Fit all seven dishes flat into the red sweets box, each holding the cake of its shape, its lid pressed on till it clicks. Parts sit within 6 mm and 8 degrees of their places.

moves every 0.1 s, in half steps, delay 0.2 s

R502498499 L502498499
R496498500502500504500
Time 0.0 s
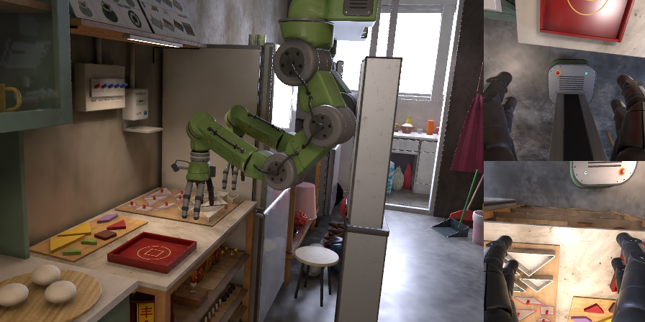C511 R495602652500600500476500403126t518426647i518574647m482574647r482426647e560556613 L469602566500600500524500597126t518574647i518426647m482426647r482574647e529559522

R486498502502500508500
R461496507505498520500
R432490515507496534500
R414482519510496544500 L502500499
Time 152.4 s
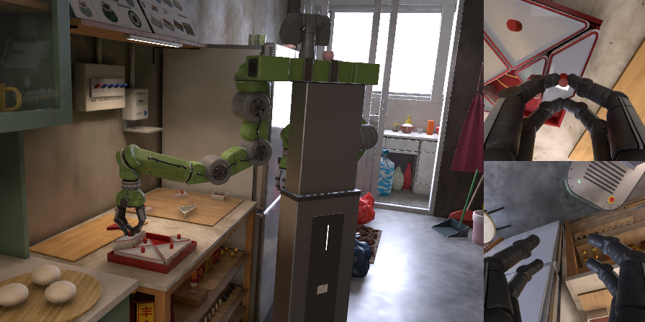C511 R557626733500600500440500420060t518462647i518537647m482537647r482462647e602590676 L409634593500600502400500506005t518509645i518488645m482495645r482504645e478585626

L503520501
L501514502
L501510502
hold
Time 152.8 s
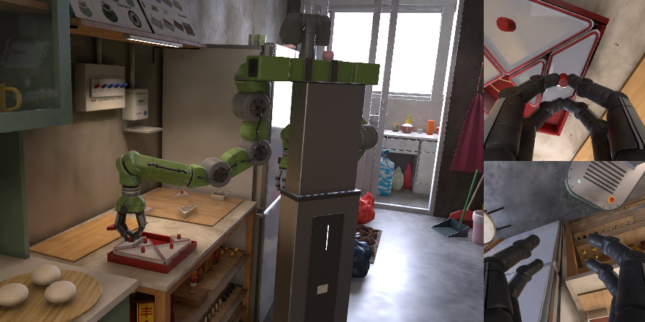C511 R557626733500600500440500420060t518462647i518537647m482537647r482462647e602590676 L410639593500600501400500506005t518509645i518488645m482495645r482504645e478587626

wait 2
Lt500479488i500533480m500533478r500468477
Lt500493497i500513495m500512494r500488494
Lt500501500i500500501m500500501r500500501
Lt500501500i500499500m500499500r500501500
Lt500502500i500499500m500499500r500501500
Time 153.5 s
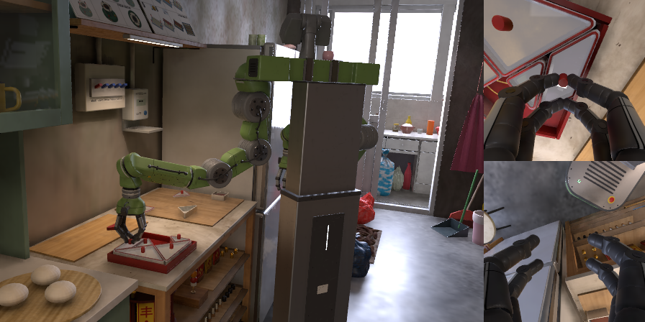C511 R557626733500600500440500420060t518462647i518537647m482537647r482462647e602590676 L410641593499600501400499506006t518509645i518487645m482494645r482504645e478588626

L500498500t500502500i500499499m500498499r500501499
L503488501t500506500i500495500m500493500r500506500
L501478502t500512501i500487500m500485500r500516500
L499470512500496500500t500512501i500486501m500484501r500518501
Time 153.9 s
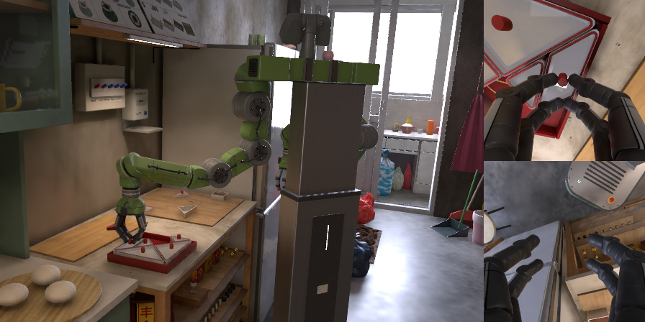C511 R557626733500600500440500420060t518462647i518537647m482537647r482462647e602590676 L409641593499600501400499506012t518512645i518484646m482492646r482507646e478588626

L498470529500490500500i500492501
L493482561500480500500i500499500
L487494595500468500500i500502500m500497500
L484498611500462500500
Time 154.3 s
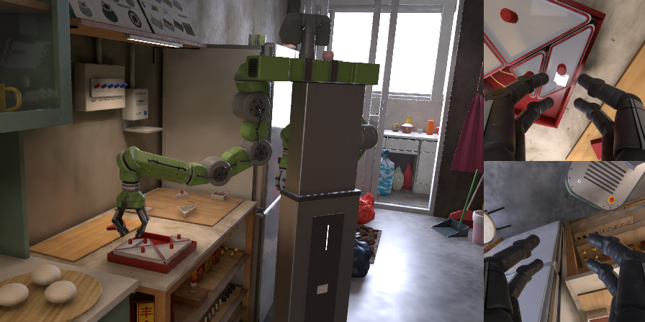C511 R557626733500600500440500420060t518462647i518537647m482537647r482462647e602590676 L409635596499600501400499503037t518525646i518472646m482477647r482523647e478586627

L482498617500460500500
L482500617502460499500
L482498617502460499500
L484498616502460499500
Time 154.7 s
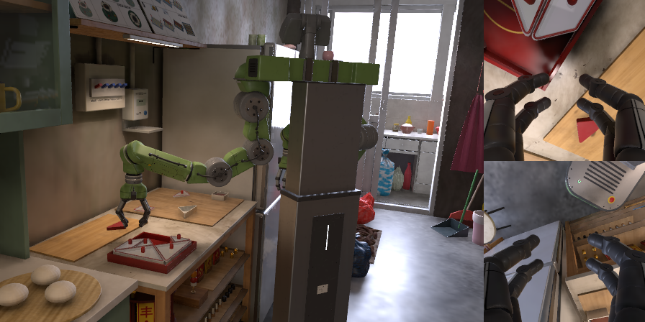C511 R557626733500600500440500420060t518462647i518537647m482537647r482462647e602590676 L405635619499600500403499476036t518526646i518473646m482474647r482525647e480589634

L485498618503458501500
L483498619501458502500
L483498619500460500500
L482498617502460499500
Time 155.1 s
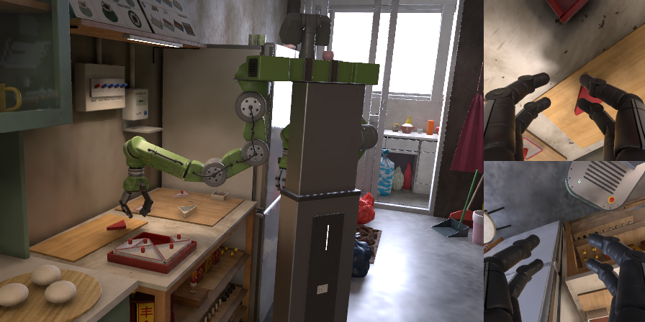C511 R557626733500600500440500420060t518462647i518537647m482537647r482462647e602590676 L402634645499600500415499447036t518526646i518474646m482474647r482525647e477591642

L481498615503458501500
L483498614503458501500
L483498614503460501500
L484498611503462501500
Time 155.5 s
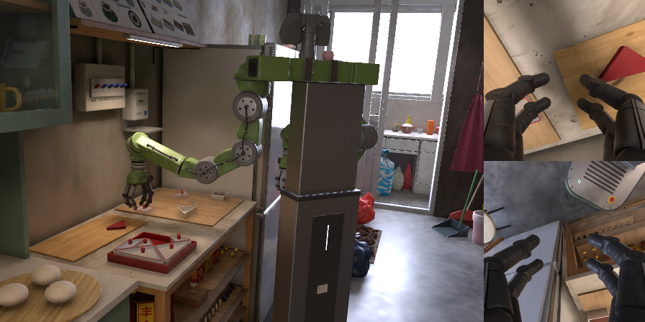C511 R557626733500600500440500420060t518462647i518537647m482537647r482462647e602590676 L398635668500600499432499426036t518526646i518474646m482474647r482525647e470591651

L484496603501464502500
L490496573501474502500
L495496540503486501500
L498498514503494501500
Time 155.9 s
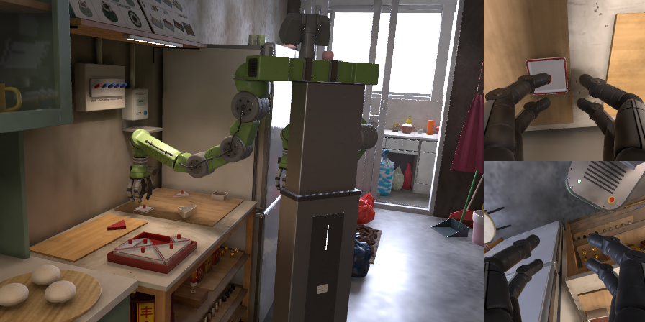C511 R557626733500600500440500420060t518462647i518537647m482537647r482462647e602590676 L394635695500600499460499408036t518526646i518474646m482474647r482525647e462588663

hold
hold
hold
L502504499t500498500i500502500m500503500r500497500
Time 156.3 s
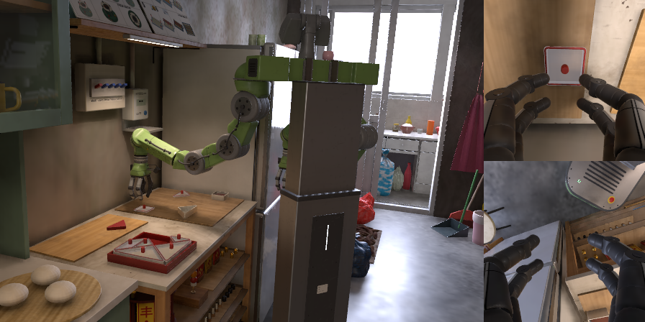C511 R557626733500600500440500420060t518462647i518537647m482537647r482462647e602590676 L393635701500600499467499406036t518526646i518474646m482474647r482525647e460586666

L502510499t500496500i500504500m500505500r500494500
L502520499501500502500t500496500i500504500m500505500
L503528496t500496500i500504500m500505500r500494500
L503532496t500496500i500504500m500505500r500494500
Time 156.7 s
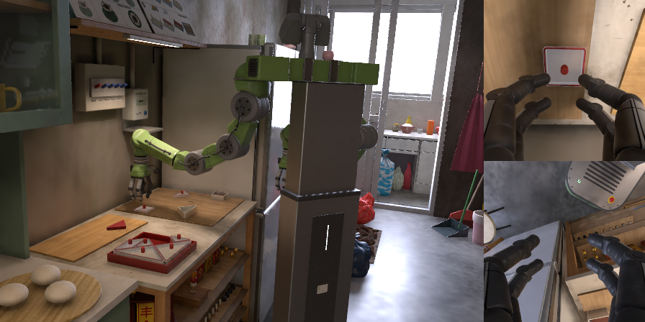C511 R557626733500600500440500420060t518462647i518537647m482537647r482462647e602590676 L393636701500600500467500406032t518524646i518475646m482476647r482523647e460587665

L502530499t500496500i500504500m500505500r500494500
L502524499t500496500i500504500m500505500r500494500
L502514499t500496500i500504500m500505500r500494500
L504504498t500496501i500504501m500505500r500494500
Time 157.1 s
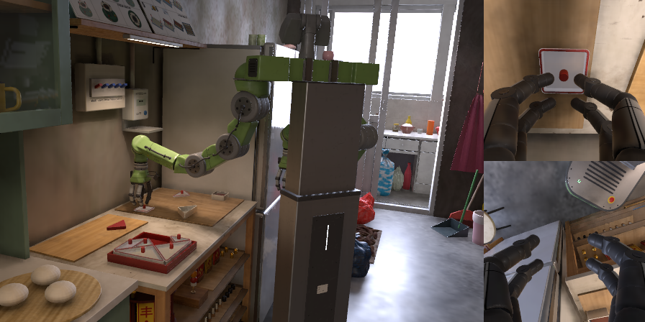C511 R557626733500600500440500420060t518462647i518537647m482537647r482462647e602590676 L393643701500600500467500406022t518518646i518480646m482482647r482516647e461589665

L504500498t500496501i500504501m500505500r500494500
Lt500495500i500505500m500505500r500494500
Lt500494500i500506500m500505500r500495500
Lt500499500i500502500m500505500
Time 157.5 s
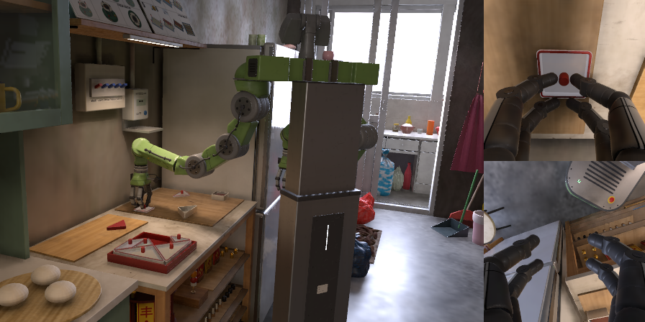C511 R557626733500600500440500420060t518462647i518537647m482537647r482462647e602590676 L393645701500600500467500406013t518514647i518484647m482488647r482509647e461590665

Li500501499m500505500
Lt500486493i500519491m500517491r500482490
Lt500474485i500535479m500532479r500467477
Lt500466478i500545468m500541466r500457464
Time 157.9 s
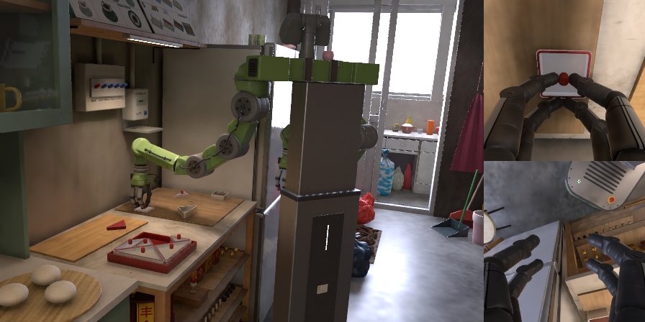C511 R557626733500600500440500420060t518462647i518537647m482537647r482462647e602590676 L393645701499600500467500406011t518512648i518486648m482492647r482506648e461590665

Lt500470481i500542471m500538470r500460468
Lt500476487i500535479m500531479r500467477
Lt500483491i500527486m500522487r500475485
Lt500485493i500523489m500519490r500479488
L502496499
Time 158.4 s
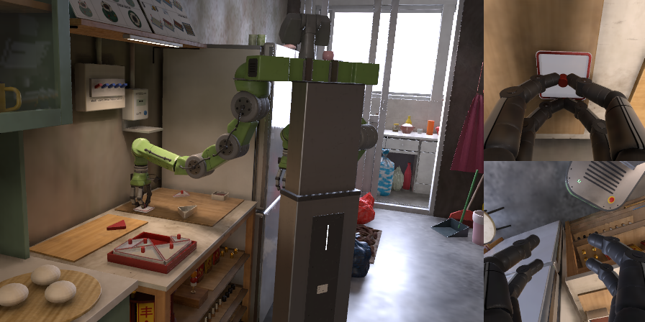C511 R557626733500600500440500420060t518462647i518537647m482537647r482462647e602590676 L393645701499600500467500406006t518509646i518487646m482495645r482504646e461590665

L502488499501500502500
L504478500502500504500
L512460506504500509500
L525448515506500517500
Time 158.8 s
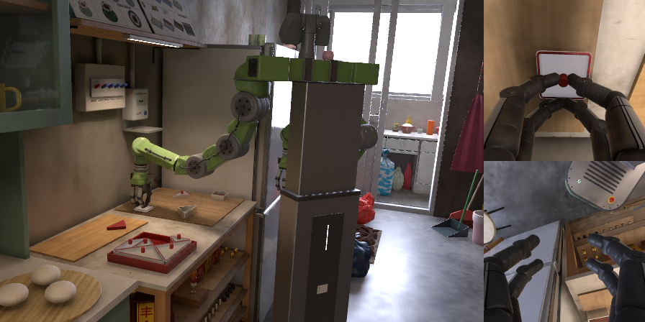C511 R557626733500600500440500420060t518462647i518537647m482537647r482462647e602590676 L393644701499600500467500406006t518510646i518487646m482494646r482504646e462590664

L551454533505500515500t500483491i500526487m500522487r500476486
L578468552502500510500t500479489i500530484m500526484r500472482
L592482563498500496500t500476487i500534480m500530480r500468478
L595494570495500485500t500474485i500537477m500533477r500465475
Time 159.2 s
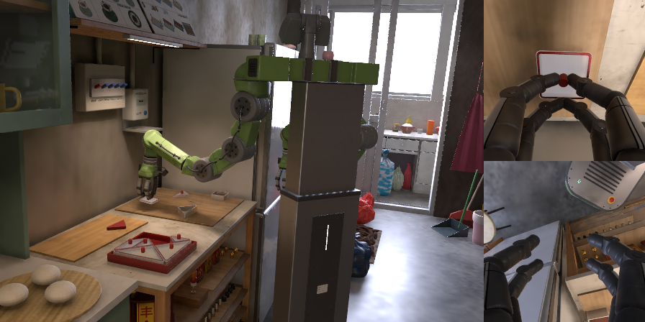C511 R557626733500600500440500420060t518462647i518537647m482537647r482462647e602590676 L398635705489599504467500406006t518510646i518487646m482494646r482504646e469593663

L596500572494500483500t501471482i500541472m500537472r500462470
L595500570495500485500t501469480i500544469m500540469r500459466
L599500568498500490500
L599498568t500469480
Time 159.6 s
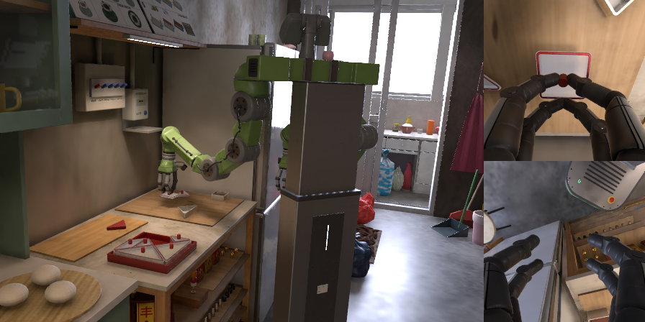C511 R557626733500600500440500420060t518462647i518537647m482537647r482462647e602590676 L419633719495600501467500406005t518509646i518487646m482494645r482504646e476593668

L599498568t499472483i500541473m500536473r500462471
L599500568t499469480i500544469m500539469r500459467
L597500569
L596500567
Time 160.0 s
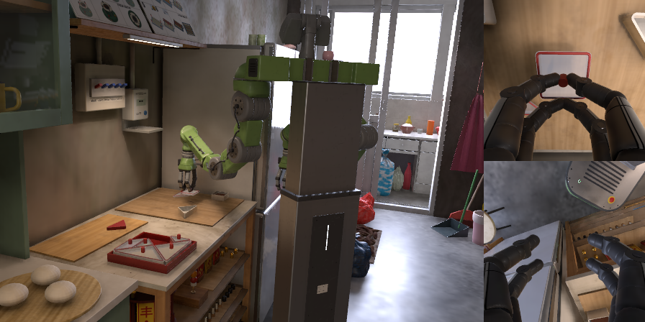C511 R557626733500600500440500420060t518462647i518537647m482537647r482462647e602590676 L443633736499600500467499406005t518509646i518488646m482494645r482503646e483594674

L593498565
L587500558
L564500543
L536500525
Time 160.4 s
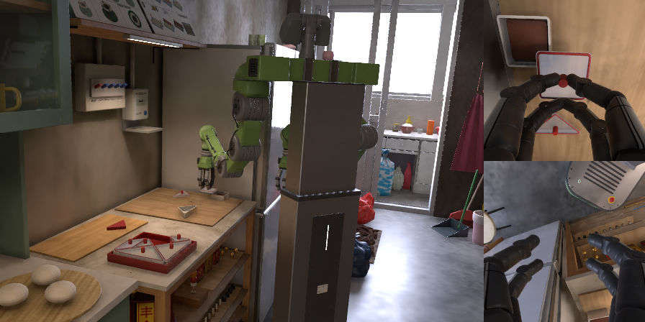C511 R557626733500600500440500420060t518462647i518537647m482537647r482462647e602590676 L463634751499600500467499406005t518509646i518488646m482494645r482503646e490593681

L513498509t501471481i500542471m500538471r500461469
L504498500t501477486i500535479m500531479r500468477
Lt500483491i500527486m500523487r500475485
L499498498502500499500t500486493i500523489m500519490r500479488
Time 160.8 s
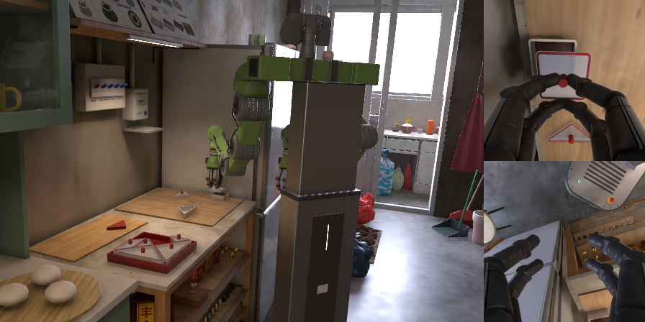C511 R557626734500600500440500420060t518462647i518537647m482537647r482462647e602590676 L470634756499600500467499406005t518509646i518488646m482494645r482503646e493593685

Lt500485493
hold
hold
L504502500
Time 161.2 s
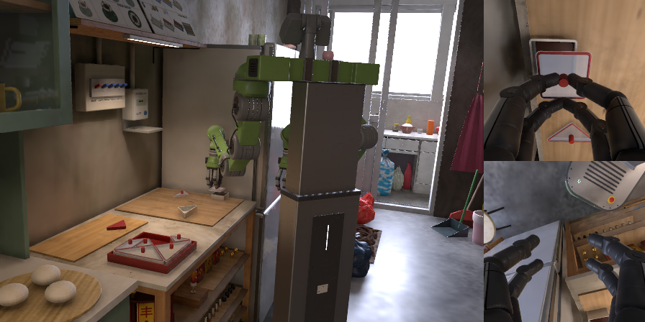C511 R557626733500600500440500420060t518462647i518537647m482537647r482462647e602590676 L470634756500600501467500406006t518510646i518487646m482493646r482504646e493593685

L508506503
L514506507
L518508509
L517510508498502501500
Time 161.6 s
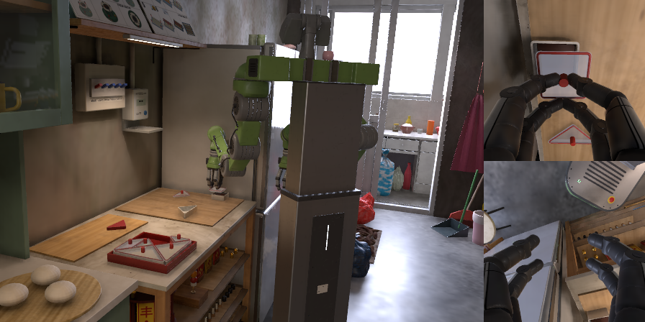C511 R557626733500600500440500420060t518462647i518537647m482537647r482462647e602590676 L472635757500600501467500406006t519510646i518488646m482493646r482504646e493593685

L512512506
L505514502
L502512499
L501512497
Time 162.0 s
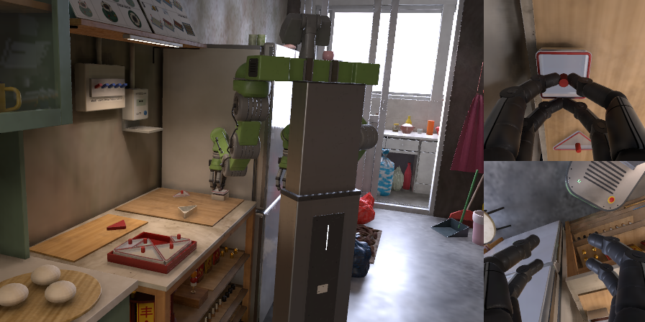C511 R557626733500600500440500420060t518462647i518537647m482537647r482462647e602590676 L474637758499600499466499406006t519510646i518488646m482493646r482504646e495593686

L501512497
L499512498
L499514498t500482491i501525487m500522487r500477486
L500516496t500479489i501529484m500526484r500473482
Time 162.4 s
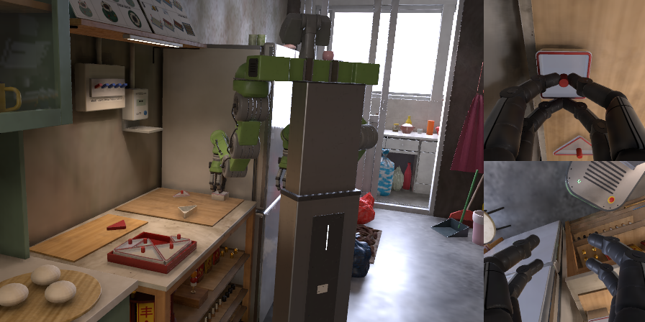C511 R557626733500600500440500420060t518462647i518537647m482537647r482462647e602590676 L475640759499600500466499406006t519510646i518488646m482493646r482504646e495594686

L500518496t500476487i501533481m500530480r500469479
Lt500474485i501537477m500534477r500465475
Lt500471482i500540473m500537473r500462471
Lt500468479i500544469m500540469r500459466
hold
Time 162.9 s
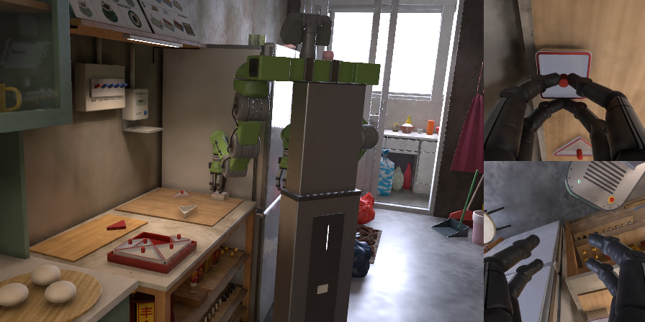C511 R557626733500600500440500420060t518462647i518537647m482537647r482462647e602590676 L475641759500600500466500406005t519509646i518488646m482494645r482503646e495594686

Lt500469480
L500504496i500543469
L500488496
L492458488501500502500
L484428476501502502500t500473485i500538476m500535476r500465474
L469434448500508500500t500475485i500537477m500533477r500466475
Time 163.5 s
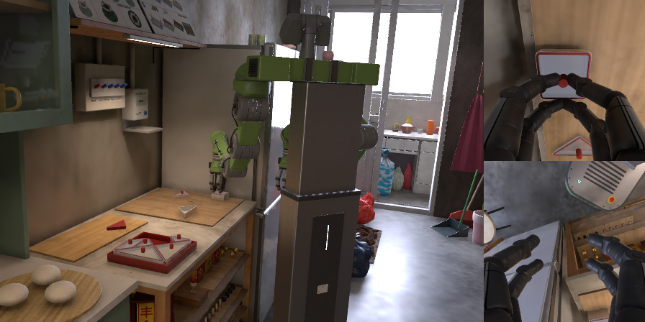C511 R557626734500600500440500420060t518462647i518537647m482537647r482462647e602590676 L474639758499600499466499406005t519509646i518488646m482494645r482503646e495594686

L450452422500512500500t500472483i500540473m500537473r500462471
L436476406500514500500t500469480i500544469m500540469r500459467
L431490400497516499500
L431498400497516499500
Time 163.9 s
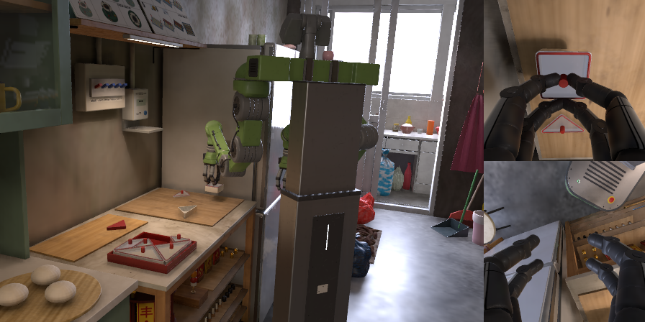C511 R557626733500600500440500420060t518462647i518537647m482537647r482462647e602590676 L468628748499600501461500408005t519509646i518488646m482494645r482503646e493592680

L431500400498514501500
L432500399498516501500
L432498397498516501500
L432498397498516501500
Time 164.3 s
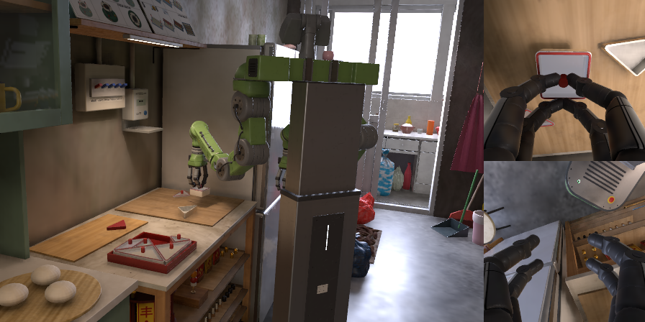C511 R557626733500600500440500420060t518462647i518537647m482537647r482462647e602590676 L452627727499600501451501413005t519509646i518488646m482494645r482503646e491592666

L432498399498516501500
L432498399498514501500
L432498397498514501500
L435498396496516502500
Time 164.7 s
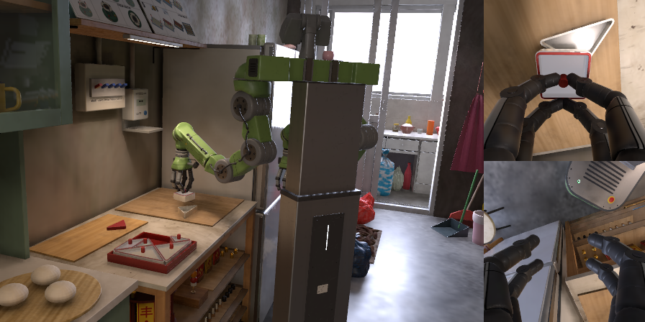C511 R557626733500600500440500420060t518462647i518537647m482537647r482462647e602590676 L435627703500600502440501420005t519509646i518488646m482494645r482503646e491591656

L442500392497516499500
L450498389498516501500
L455496386498516501500
L464498382498516501500
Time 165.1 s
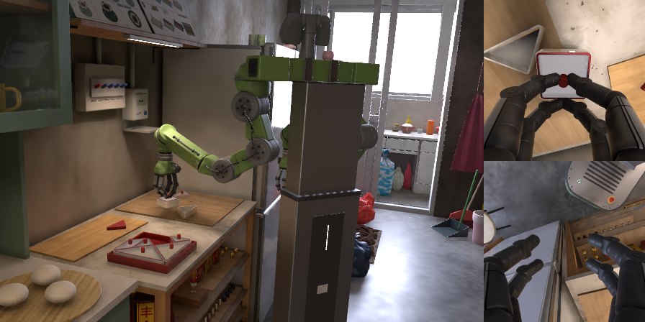C511 R557626733500600500440500420060t518462647i518537647m482537647r482462647e602590676 L423627683500600501432501427005t519509646i518488646m482494645r482503646e488589650

L472498380498516501500
L489498379498516501500
L507498379498516501500
L529498383498514501500
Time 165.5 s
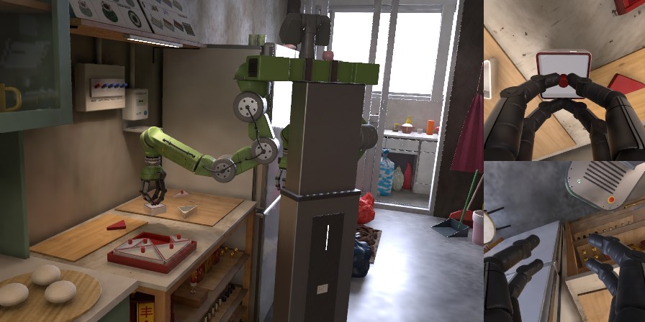C511 R557626733500600500440500420060t518462647i518537647m482537647r482462647e602590676 L414627655500600501423501437005t519509646i518488646m482494645r482503646e487587644

L545498386498514501500
L551500387498516501500
L552504389497516499500
L550504395497516499500
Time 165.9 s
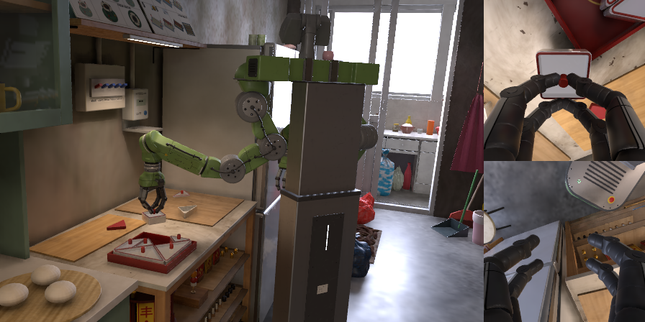C511 R557626733500600500440500420060t518462647i518537647m482537647r482462647e602590676 L420627630500600502416501446005t519509646i518488646m482494645r482503646e493586639

L548504400497514499500
L536504426497510499500
L522502457497506499500
L510498480
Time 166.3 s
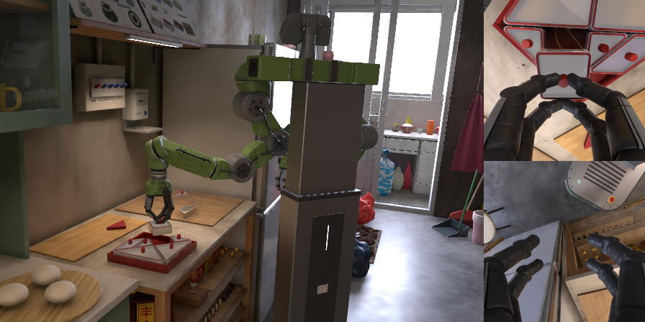C511 R557626733500600500440500420060t518462647i518537647m482537647r482462647e602590676 L429628610499600501411500454005t519509646i518488646m482494645r482503646e499585637

Re500502500 L504498494e504482503
hold
hold
hold
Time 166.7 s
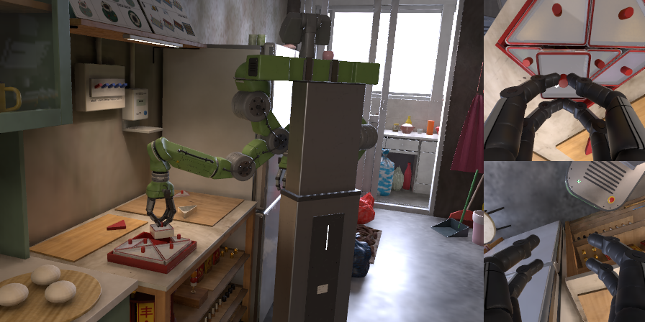C511 R557626733500600500440500420060t518462647i518537647m482537647r482462647e602590676 L432628604500600501410500457005t519509646i518488646m482494645r482503646e500583636

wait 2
L500502500498502501500
L500506500
L500514500
L502520499501502502500
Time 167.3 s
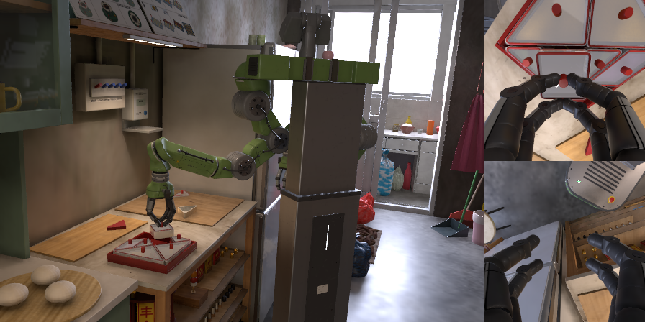C511 R557626733500600500440500420060t518462647i518537647m482537647r482462647e602590677 L432629604500600500410500457005t519509646i518488646m482494645r482503646e500583637

L503522501
L503522501
L502522499
L502522499
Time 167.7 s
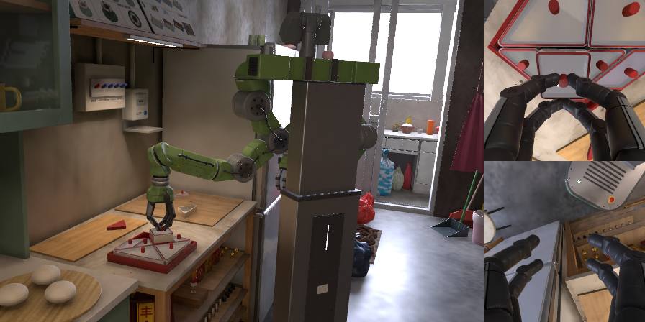C511 R557626733500600500440500420060t518462647i518537647m482537647r482462647e602590677 L432633604499600500409499458005t519509646i518488646m482494645r482503646e501585637

L500522500
L500520500
L503516501
L502510499
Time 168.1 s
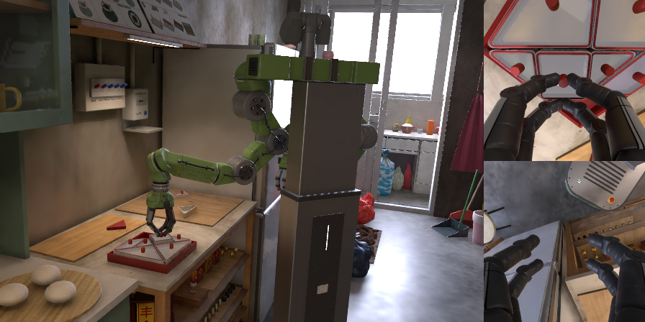C511 R557626733500600500440500420060t518462647i518537647m482537647r482462647e602590677 L432638604499600500409499458005t519509646i518488646m482494645r482503646e501587637

hold
hold
hold
Lt500483492i500525488m500523487r500477486
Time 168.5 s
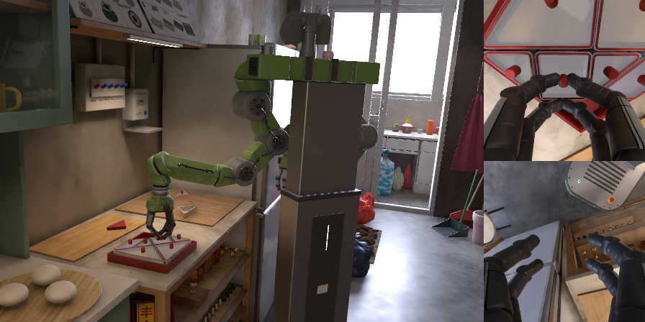C511 R557626733500600500440500420060t518462647i518537647m482537647r482462647e602590676 L432641604499600500409499458005t519509646i518488646m482494645r482503646e501588637

Lt500501500i500501500m500501500r500499500
Li500499500m500499500r500501500
Lt500501500i500499500m500499500r500501500
L502502499t500501499i500498500m500499499r500501499
L500500500500502500500t500502499i500498500m500499499r500502499
L490488502500504500500t500509500i500491500m500491500r500512500
L473474508500508500500t500514501i500483501m500485501r500519501
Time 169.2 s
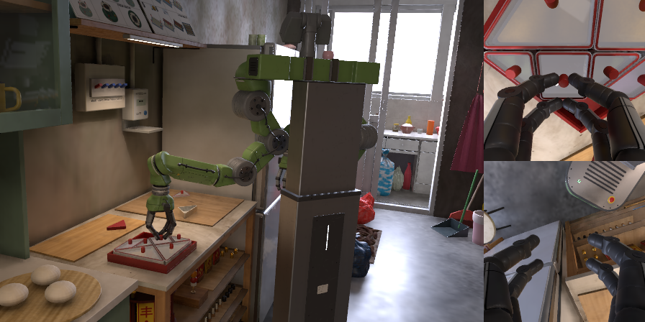C511 R557626733500600500440500420060t518462647i518537647m482537647r482462647e602590677 L432641604499600500409499458010t519512646i518486646m482491646r482505646e501588637

L440466517500516500500t500517501i500478500m500481501r500523501
L410468525500526500500t500516500i500481499m500481500r500521500
L394480528500532500500t500510500i500491500r500514500
L387492532500534500500i500499500m500492500
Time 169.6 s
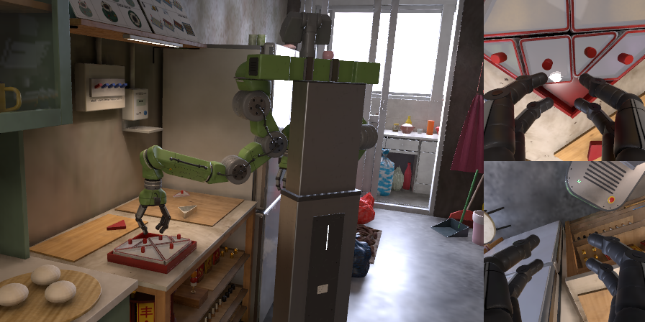C511 R557626733500600500440500420060t518462647i518537647m482537647r482462647e602590677 L425636606499600500406499465039t519526647i518471647m482478646r482522647e495586635

L385498532501532502500i500503500
L387498532501532502500
L387496533501534502500
L389496532500534504500
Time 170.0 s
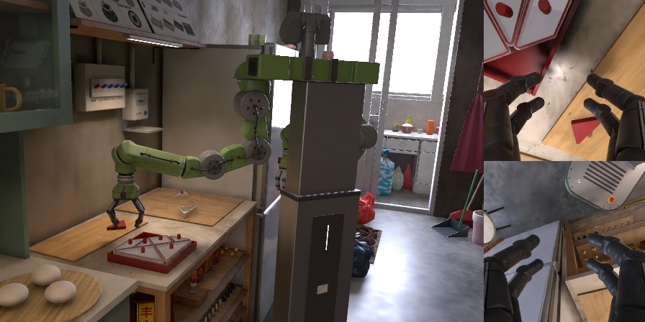C511 R557626733500600500440500420060t518462647i518537647m482537647r482462647e602590676 L397634614501600500400501491056t519535647i518463646m482465646r482535647e474581632

L393498531500532504500
L400498527500528504500
L428496521500522504500
L461496512500512504500
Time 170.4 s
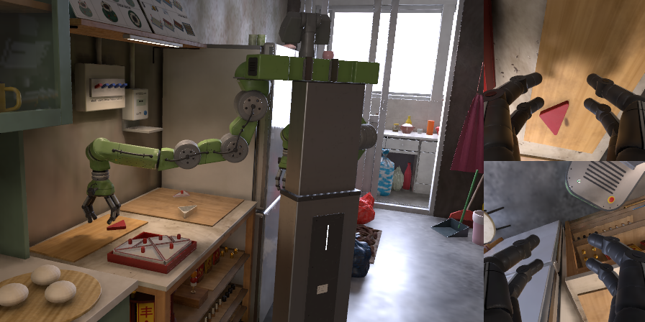C511 R557626733500600500440500420060t518462647i518537647m482537647r482462647e602590676 L373634621501600500401501516055t519535647i518464646m482465646r482536647e452573632

L486498504
hold
L504498498501500502500
hold
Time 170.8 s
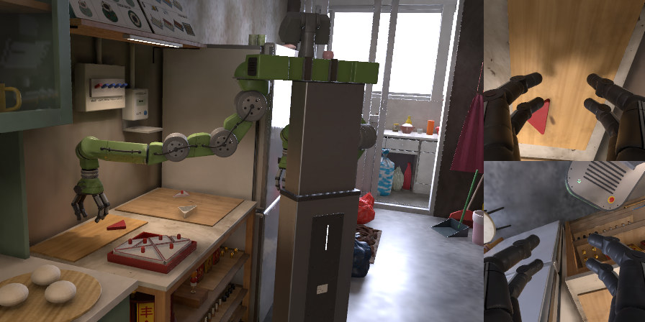C511 R557626733500600500440500420060t518462647i518537647m482537647r482462647e602590676 L365634623500600499403501524055t519535647i518464646m482465646r482536647e442567633

B499499499
B493494490
B481486475
B469478461
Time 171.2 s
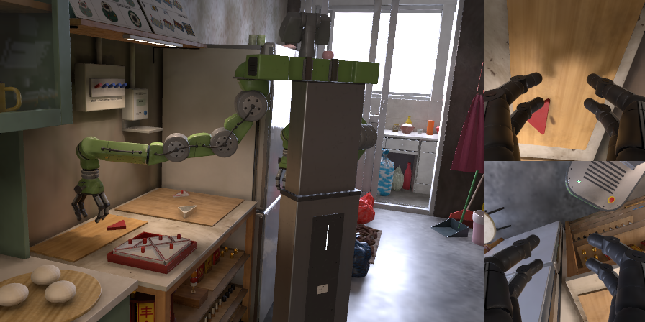C511 R557626733500600500440500420060t518462647i518537647m482537647r482462647e602590676 L365634623500600500403500524055t519535647i518464646m482465646r482536647e442567632

B463474454
B464474455
B472480465
B486490482
